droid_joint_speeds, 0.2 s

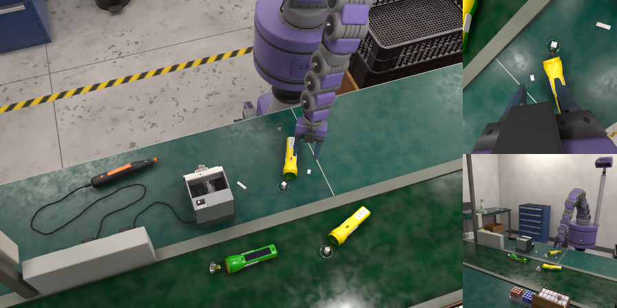R joints 13 15 -8 33 -12 -5 38, 491 -107 92, 29 -14 -95, -42 -91 0, 58. Torso joints 130. Base. Camera 1243 -491 1385, -52 9 -85, 20 98 -1

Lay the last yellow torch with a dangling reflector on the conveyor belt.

[0.28, -0.04, -0.03, 0.16, -0.31, -0.21, -0.29, 0.39, 0.000, 0.000, 0.000, 0.00]
